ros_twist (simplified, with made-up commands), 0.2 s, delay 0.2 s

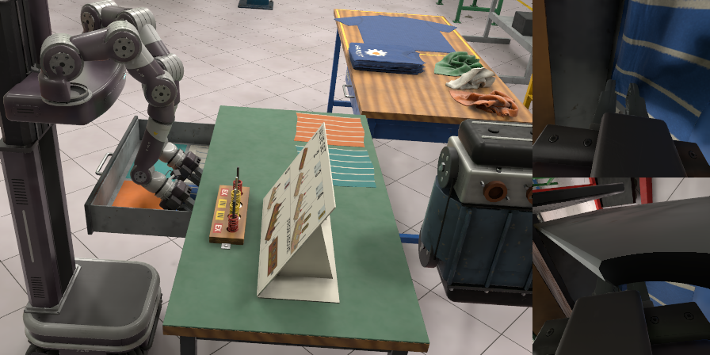R 415 -144 715, 78 -6 -62, -62 -1 -79, 17. L 419 47 714, 79 -7 -61, -62 -1 -79, 17. Base. Camera 594 -1616 1732, 1 86 -51, 100 2 6

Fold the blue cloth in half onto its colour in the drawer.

right_twist: {linear: {x: -0.015, y: -0.002, z: 0.057}, angular: {x: 0.00, y: 0.00, z: 0.00}}
right_gripper: {position: 0.017}
left_twist: {linear: {x: -0.012, y: -0.006, z: 0.055}, angular: {x: 0.00, y: 0.01, z: 0.04}}
left_gripper: {position: 0.017}
cmd_vel: {linear: {x: 0.000, y: 0.000}, angular: {z: 0.00}}
